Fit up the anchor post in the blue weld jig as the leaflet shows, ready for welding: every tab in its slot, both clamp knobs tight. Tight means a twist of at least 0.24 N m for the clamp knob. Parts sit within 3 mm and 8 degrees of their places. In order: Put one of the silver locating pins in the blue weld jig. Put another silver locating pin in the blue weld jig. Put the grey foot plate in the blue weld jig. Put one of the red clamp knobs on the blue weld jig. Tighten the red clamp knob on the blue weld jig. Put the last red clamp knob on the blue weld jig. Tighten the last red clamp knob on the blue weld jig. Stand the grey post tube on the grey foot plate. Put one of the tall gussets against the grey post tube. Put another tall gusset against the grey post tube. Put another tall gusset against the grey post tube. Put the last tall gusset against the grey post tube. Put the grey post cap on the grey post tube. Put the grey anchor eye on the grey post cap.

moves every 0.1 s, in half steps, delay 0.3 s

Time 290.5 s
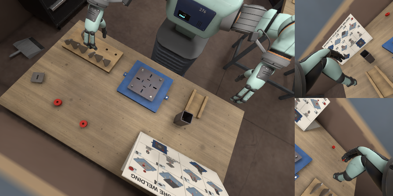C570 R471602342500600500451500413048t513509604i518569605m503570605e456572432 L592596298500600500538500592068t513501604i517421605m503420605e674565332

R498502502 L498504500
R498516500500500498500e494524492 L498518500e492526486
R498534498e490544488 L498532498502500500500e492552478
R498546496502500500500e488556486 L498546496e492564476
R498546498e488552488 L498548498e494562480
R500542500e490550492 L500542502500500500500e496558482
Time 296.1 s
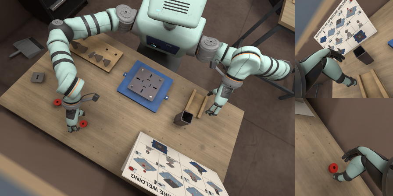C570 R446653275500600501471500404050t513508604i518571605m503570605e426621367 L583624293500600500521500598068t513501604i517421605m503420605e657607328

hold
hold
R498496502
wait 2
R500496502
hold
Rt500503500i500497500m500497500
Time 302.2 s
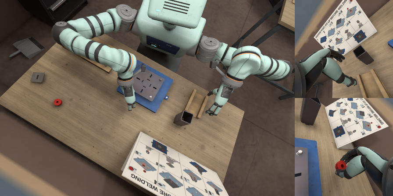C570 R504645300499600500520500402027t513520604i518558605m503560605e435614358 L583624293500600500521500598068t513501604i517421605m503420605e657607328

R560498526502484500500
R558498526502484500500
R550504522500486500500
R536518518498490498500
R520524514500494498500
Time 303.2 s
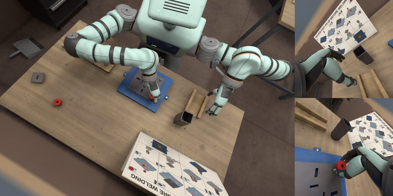C570 R527651309500600501540501408027t513520604i518558605m503559605e446617347 L583624293500600500521500598068t513501604i517421605m503420605e657607328

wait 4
R498496502
Rt500518495
hold
R498498504
hold
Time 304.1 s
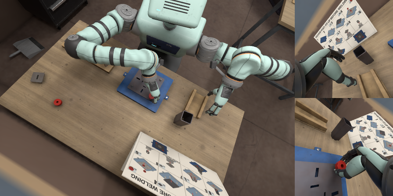C570 R527652309500600500540501408027t514520604i518558605m503559605e446617347 L583624293500600500521500598068t513501604i517421605m503420605e657607328

hold
R498498504
R496498504
R496498504
R496498506
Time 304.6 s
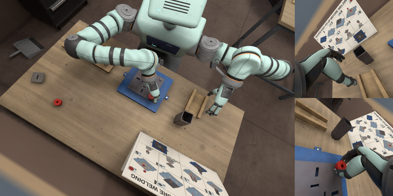C570 R527652309500600500540500408027t513520604i518558605m503560605e445617347 L583624293500600500521500598068t513501604i517421605m503420605e657607328

R498500504
R498502502
hold
R500500502
R500502502
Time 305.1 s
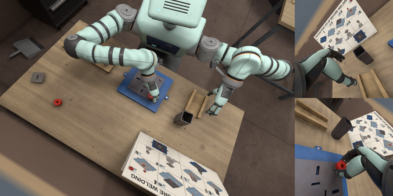C570 R527653309500600500540500408027t513520604i518558605m503559605e445618348 L583624293500600500521500598068t513501604i517421605m503420605e657607328

R498502502
R498498502
hold
hold
hold
hold
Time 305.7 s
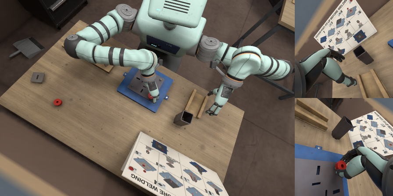C570 R527653309500600500540500408027t513520604i518558605m503559605e445618348 L583624293500600500521500598068t513501604i517421605m503420605e657607328

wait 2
R498498502500508500500
R498498502500520500500
R498500502498538500500
R500500500498554500500
R498498500500562500500
R498498500500562500500
R498500502500562502500
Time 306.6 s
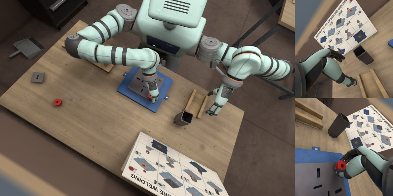C570 R527653309500600500513500401027t512520604i518558605m503559605e450613346 L583624293500600500521500598068t513501604i517421605m503420605e657607328

R498500502500564502500
R498500502500564500500
R498498502498562500500t503519495m501495499
R498498502500562500500
R498500502500564500500
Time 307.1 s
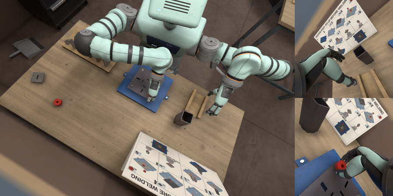C570 R527653309500600501459500409027t512520604i518558605m503559605e464603342 L583624293500600500521500598068t513501604i517421605m503420605e656607328

R498500502500564502500
R498500502500562502500
R498500502500562500500
R498500502500562500500
R498500502500562500500
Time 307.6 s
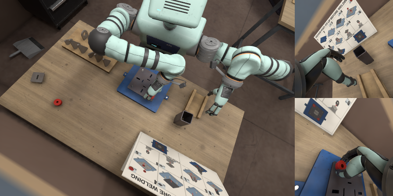C570 R526653309500600500414500449027t513520604i518558605m504560605e477598341 L583624293500600500521500598068t513501604i517421605m503420605e656607328

R498498502500562500500
R498500504500562500500
R498500504498562500500
R496500504500562500500
R498500504500562498500
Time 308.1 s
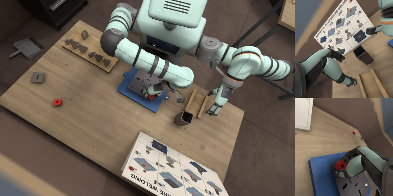C570 R526653309500600500401500513027t513520604i518558605m504560605e486598340 L583624293500600500521500598068t513501604i517421605m503420605e656607328

R498500502500562498500
R498500504500562500500
R498500504500552500500
R498500504500536498500
R498500504500520498500
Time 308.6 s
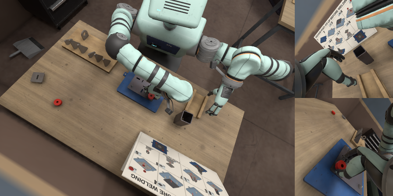C570 R526653309500600500422500563027t513520604i518558605m504560605e488602338 L583624293500600500521500598068t513501604i517421605m503420605e656607328

R498500504500508500500
hold
hold
hold
R498498502
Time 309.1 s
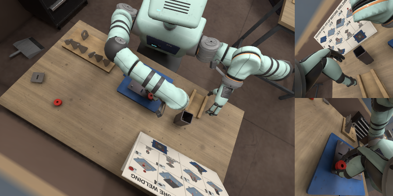C570 R526653309499600500440500580027t513520604i518558605m504560605e487604337 L583624293500600500521500598068t513501604i517421605m503420605e656607328

Re504494502
R498496504
hold
hold
hold
hold
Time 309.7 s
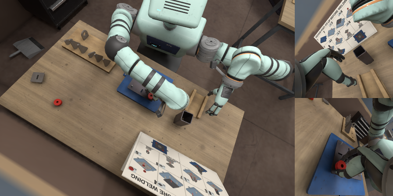C570 R526653309499600500440500580027t513520604i518558605m504560605e487603338 L583624293500600500521500598068t513501604i517421605m503420605e656607328

hold
Rt502517496i499490498
Rt501508499i499500501m500489494
Rt500493502i499515502m500481481
Rt500479501i498523500m501476465
Rt500476499i496526497m503479463
Rt500480498i496517497m505483470
Rt500486497i497509498m501497485
Rt499492498m500499494
hold
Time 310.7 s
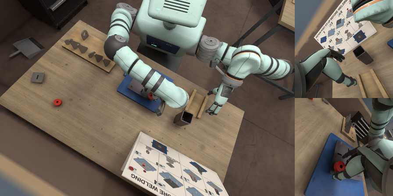C570 R525653309500600500440500580048t513500605i515583605m505538572e487603338 L583623293500600500521500598068t513501604i517421605m503420605e657606328

R498496506500496500500t499509501i499495501
R500498504500492500500t500516501i500490501
R500498502500486500500t500515501i500489501e512488506
R500498502500476500500t500511500i500487500
R500498504500470498500t500505500i500489500e518476510
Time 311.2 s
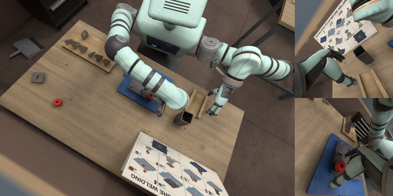C570 R526653309499600500438500578054t513495604i513585605m505536563e488602338 L583624293500600500521500598068t513501604i517421605m503420605e656606328

R500498506500466498500t500504500i500495500
R500496504498466500500i500499500e514474514
R498496504498466500500t500508499i500494500m500500498
R500498504500464500500t500498500i500499500m500501500
R500498504500464500500t500506499i500491499m500500499
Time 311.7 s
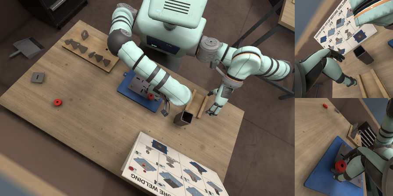C570 R526653309500600500420500560032t513509605i513570605m505536563e491595341 L583624293500600500521500598068t513501604i517421605m503420605e656607328

R498498504500466500500t500498500i500502500m500500501
R498498504500466500500i500502500
R498496504500464500500
R500496504500464500500t500498500
R500496504498466498500
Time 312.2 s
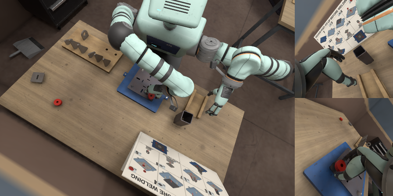C570 R526653309500600500404500530026t513513604i513566605m505536562e491591343 L583624293500600500521500598068t513501604i517421605m503420605e656606328

R498498504500466498500
R498498504500466500500
R500496504500464500500
R500496502500464500500
R498498502500466500500
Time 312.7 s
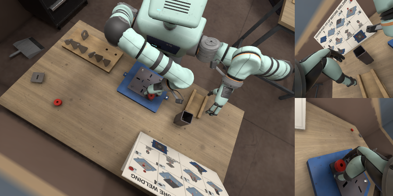C570 R526653310501600500400501496030t512510604i513568605m505536563e487588345 L583624293500600500521500598068t513501604i517421605m503420605e656606328

R498498502500466500500e478504500
R498496504500466500500
R498496502500466500500
R500496502498464500500
R500498504498464500500
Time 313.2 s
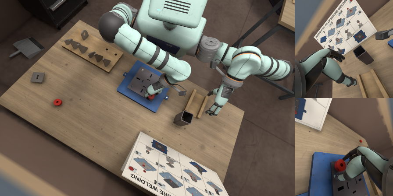C570 R526653310500600500407500462030t512510604i513568605m505536563e482587346 L583624293500600500521500598068t513501604i517421605m503420605e656607328

R500498502500466500500
R498496502500466500500
R498496504500466498500
R498496504500466498500
R498498502500464500500
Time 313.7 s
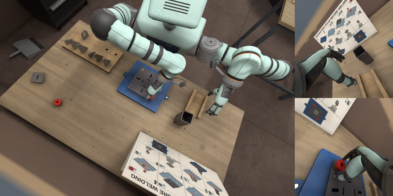C570 R526653309500600500425500434030t512510604i513568605m505536563e476586348 L583624293500600500521500598068t513501604i517421605m503420605e656607328

R500498502500464500500
R500498502500466500500
R498498502500466500500
R498496502500466500500
R498496502500466500500
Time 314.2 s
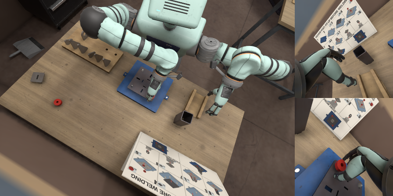C570 R526653310500600500452500412030t512510604i513568605m505536563e468587350 L583624293500600500521500598068t513501604i517421605m503420605e656607328

R498498502500468498500
R498498502500474498500
R498498502500482500500
R500496502500490500500
R500496502
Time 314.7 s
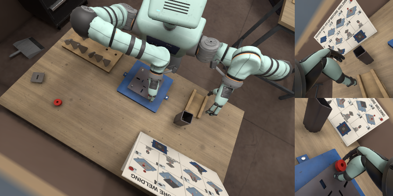C570 R526653309500600500482500402030t512510604i513568605m505536563e459590352 L583624293500600500521500598068t513501604i517421605m503420605e656607328

hold
hold
Rt500506500i500495500
hold
Ri500495500
Rt500504500i500495500
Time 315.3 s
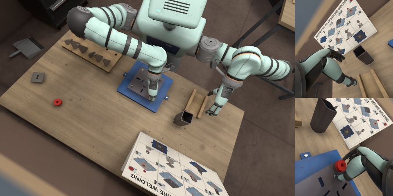C570 R526653309500600500488500401029t513511604i513567605m505536563e458591352 L583624293500600500521500598068t513501604i517421605m503420605e656607328

Rt500504500i500495500
Ri500498500
Rt500504500i500501500
Rt501500500i500498500
Rt500504499i500493499m500500499
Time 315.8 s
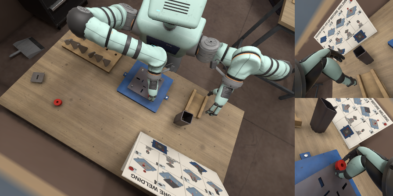C570 R526653309500600500488500401019t513518604i513563605m505536563e458591352 L583624293500600500521500598068t513501604i517421605m503420605e656607328

Rt501507499i501489498m500500497
Rt500508499i501489498
Rt500509499i501489498m500500497
Rm500500497
hold
Rt501508498m500500497
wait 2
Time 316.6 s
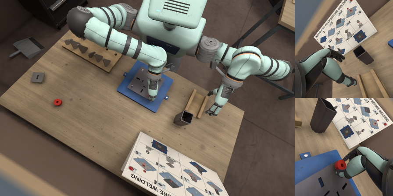C570 R526653309500600500488500401017t512520605i512561605m505536557e458591352 L583624293500600500521500598068t513501604i517421605m503420605e656607328

Rm500500498
hold
hold
Rm500501498
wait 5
Rt501505499i501495499m500500501
Rt500496500i500504500m500500502
Rt498495500i502505500
Rt492497500i507502500m500500502
Rt486502500i514497500m500500502
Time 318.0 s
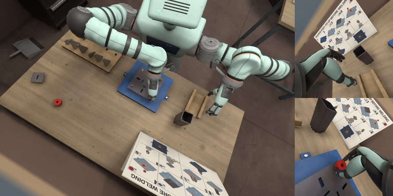C570 R526653309500600500488500401019t513519604i513562605m505537554e458591352 L583624293500600500521500598068t513501604i517421605m503420605e656607328

Rt484507500i516493500
Rt488509500i510492500m500500502
Rt497510500i502491500
Rt506512500i496489499
Rt509512500i493488498
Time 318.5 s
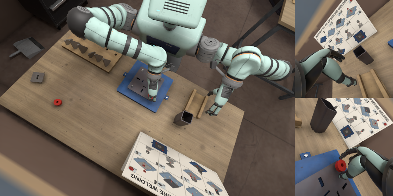C570 R526653309500600500488500401015t495520605i530559606m505537556e458591352 L583624293500600500521500598068t513501604i517421605m503420605e656607328

Rt509507500i494492497m500500501
Rt510506500
Rt510506499i493493497
Rt511506499i492493498
Rt512506498i491493497
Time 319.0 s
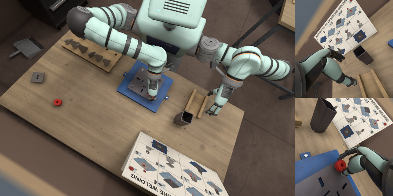C570 R526653309500600500488500401008t498526605i527554605m505537558e458591352 L583624293500600500521500598068t513501604i517421605m503420605e656607328

Rt513507498i492492497
Rt513509497i493491497
Rt512510497i494490497
Ri496489498
Rt505499500i497501500
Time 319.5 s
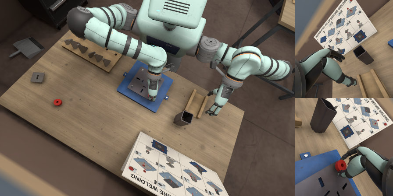C570 R526654309500600500488500401016t507520605i517560606m505537558e458591352 L583624293500600500521500598068t513501604i517421605m503420605e656607328

Rt503496500i499504500
Rt501495500i499504500
Rt496497500i504502500
Rt487501500i511499500
Rt482506500i517494500
